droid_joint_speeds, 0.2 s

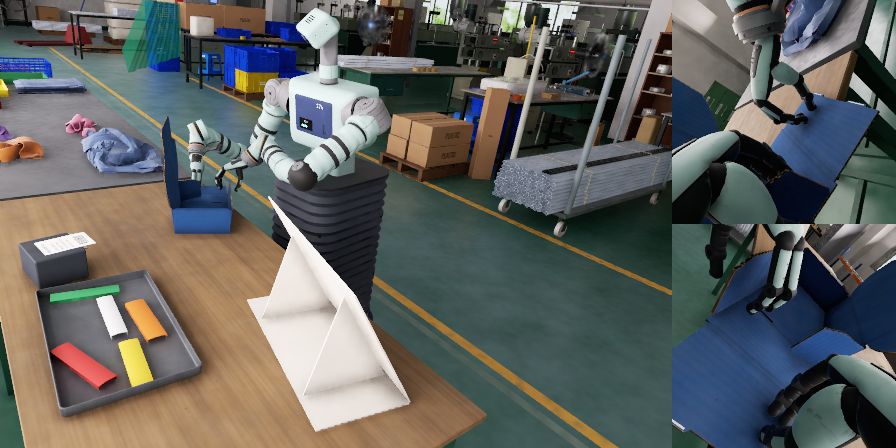R joints 7 22 12 120 88 -113 0, 398 -272 815, 1 0 -100, 66 75 1, 9, tips 13 29 104, 18 50 105, 3 50 105. L joints 66 8 -79 108 45 -101 97, 348 -151 839, 17 -1 -99, -75 64 -14, 41, tips 12 -12 104, 18 -65 106, 4 -66 106. Torso joints 230. Base. Camera 1300 1231 1462, -68 -61 -40, -70 71 10

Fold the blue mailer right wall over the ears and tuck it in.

[0.00, 0.00, 0.00, 0.00, 0.00, 0.00, 0.00, 0.86, -0.002, -0.005, 0.007, 0.000, 0.000, 0.000, 0.000, 0.000, 0.000, 0.07, 0.00, 0.00, -0.10, -0.01, 0.20, -0.14, 0.49, 0.000, 0.000, 0.000, 0.000, 0.000, 0.000, 0.000, 0.000, 0.000, 0.000, 0.000, 0.000, 0.00]
